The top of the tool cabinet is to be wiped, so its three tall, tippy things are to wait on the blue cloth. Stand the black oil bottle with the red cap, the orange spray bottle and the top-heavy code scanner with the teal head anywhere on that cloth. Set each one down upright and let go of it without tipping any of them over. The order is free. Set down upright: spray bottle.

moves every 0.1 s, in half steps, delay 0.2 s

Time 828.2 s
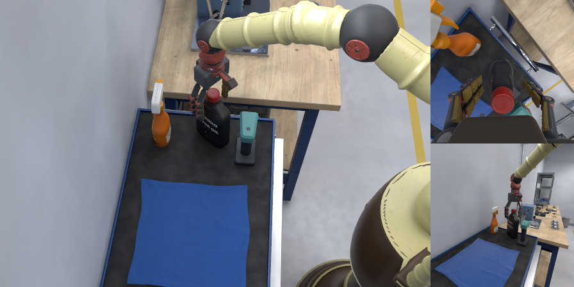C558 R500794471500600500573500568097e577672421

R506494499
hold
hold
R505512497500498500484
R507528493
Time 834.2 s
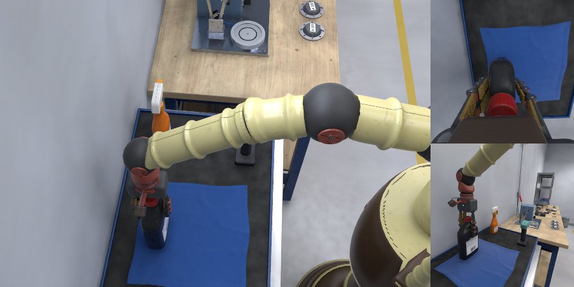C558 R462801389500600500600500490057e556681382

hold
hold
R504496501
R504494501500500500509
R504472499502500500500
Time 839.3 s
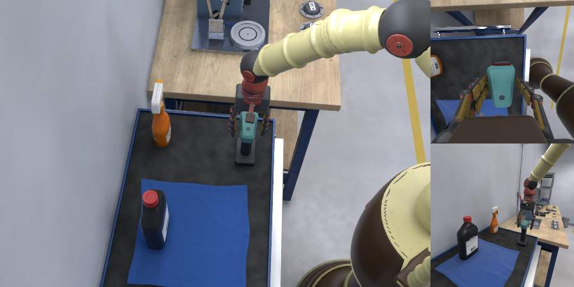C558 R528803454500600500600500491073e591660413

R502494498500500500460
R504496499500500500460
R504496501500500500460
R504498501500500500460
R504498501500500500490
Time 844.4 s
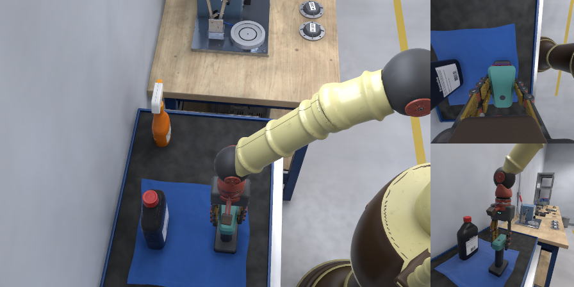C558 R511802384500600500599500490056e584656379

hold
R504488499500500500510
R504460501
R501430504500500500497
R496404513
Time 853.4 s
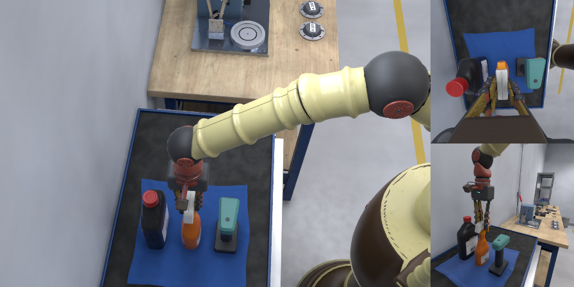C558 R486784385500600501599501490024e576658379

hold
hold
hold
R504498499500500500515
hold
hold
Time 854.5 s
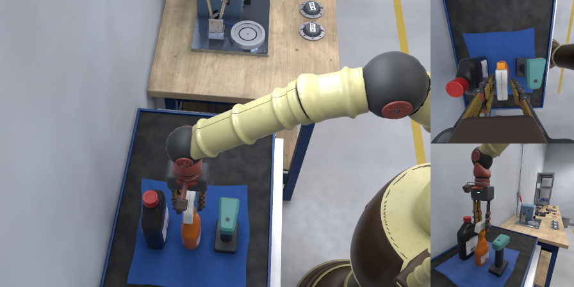C558 R486784385500600500599500490039e576658380

R504440499500500500540
R504416499500500500540
R504404499500500500539
R504402499
R504412501
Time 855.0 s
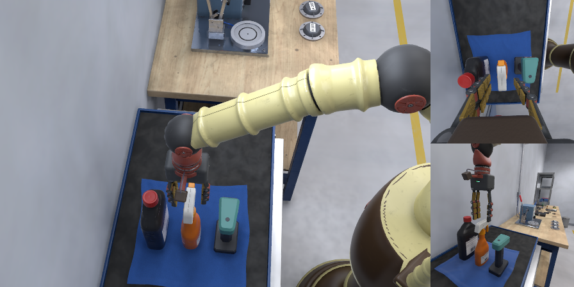C558 R486768385499600500599501490066e582652379

R502426500
R502446500
R502470498
hold
hold
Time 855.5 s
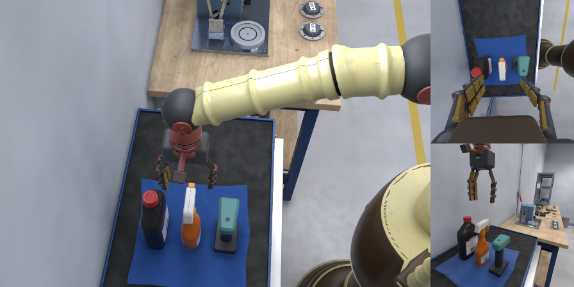C558 R486752385500600500599500490090e586648379

hold
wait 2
R506494501
R506492501
hold
hold
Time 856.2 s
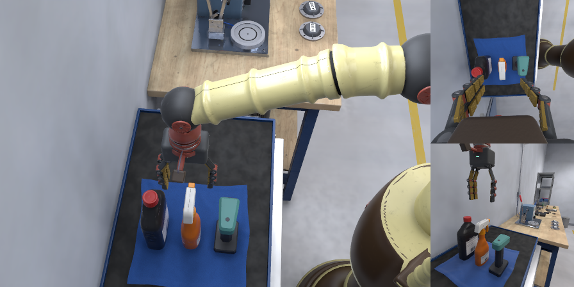C558 R486751385500600500599500490090e587647379

hold
hold
hold
hold
hold
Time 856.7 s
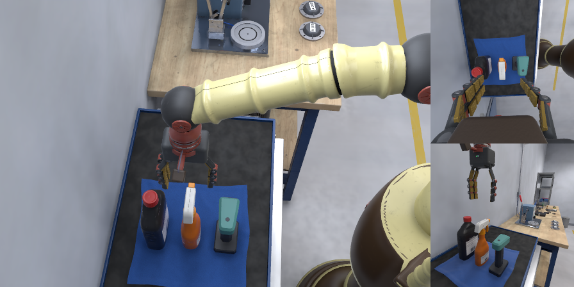C558 R486751385500600500599500490090e587647379

hold
hold
hold
hold
hold
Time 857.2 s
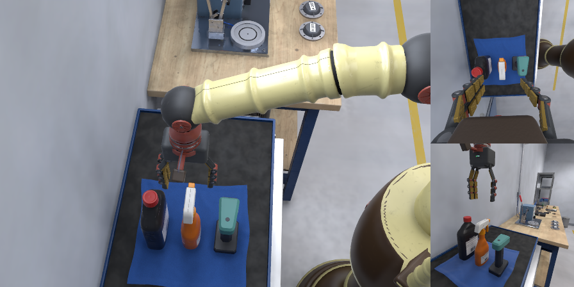C558 R486751385500600500599500490090e587647379

hold
hold
hold
hold
hold
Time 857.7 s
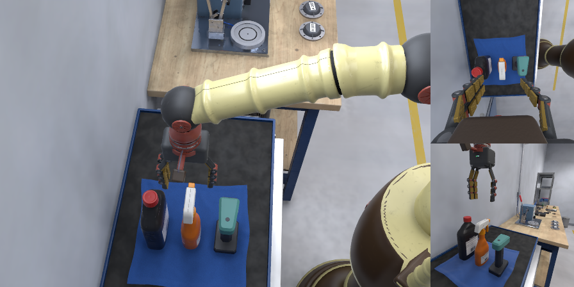C558 R486751385500600500599500490090e587647379

done
